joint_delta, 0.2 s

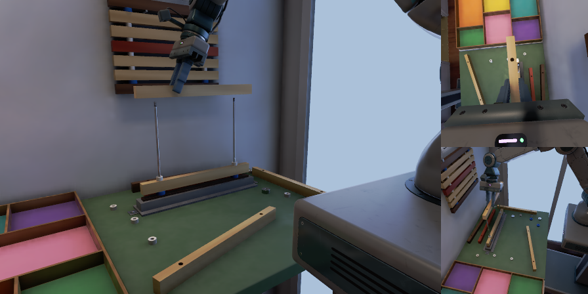R joints -22 33 -13 83 36 67 80, 605 222 307, -5 42 -91, 99 10 0, 17. Torso joints 580. Base. Camera -103 461 315, 87 -45 -21, -46 -89 -1

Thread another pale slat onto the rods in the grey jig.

R506515499462498521509483 B500500500
